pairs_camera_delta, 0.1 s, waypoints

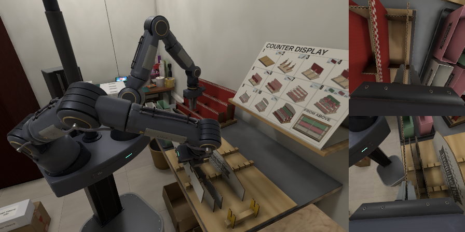R 45 168 658, -20 53 83, 95 -10 29, 3. L 114 -54 1102, 4 88 48, -87 26 -41, 15. Base. Camera 585, -4 -88 -47

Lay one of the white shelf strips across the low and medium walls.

R: position x=-5 y=-33 z=-11 rotation rx=+3.0 ry=-1.1 rz=+10.2 grip=-3 | L: position x=-7 y=-23 z=-27 rotation rx=+0.1 ry=+3.4 rz=+2.0 grip=+9 | base forward=+0 left=+0 turn_left=-0.1
